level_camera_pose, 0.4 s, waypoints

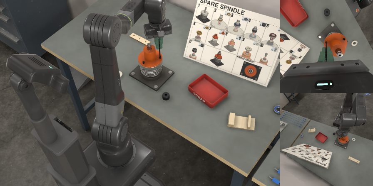R -15 1156 1176, 1 100 -1, -97 1 -23, 4. Base. Camera 1349, -7 78 62, 100 9 0
R496789544501600499403501477004 B500500500

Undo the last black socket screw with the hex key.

R495789543501600499463500407000
